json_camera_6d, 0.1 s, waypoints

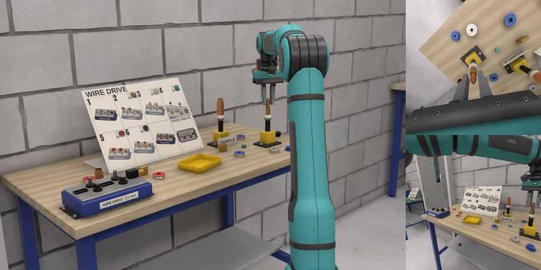R 251 -128 1804, 2 97 25, -96 9 -25, 21. Camera 517, -3 -97 -26
{"arm": {"position": [0.251, -0.128, 1.804], "rotation": [0.269, 0.239, -0.933, -0.963, 0.090, -0.254], "gripper": 0.021}}

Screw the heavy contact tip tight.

{"arm": {"position": [0.252, -0.128, 1.804], "rotation": [0.647, 0.180, -0.741, -0.762, 0.181, -0.622], "gripper": 0.021}}
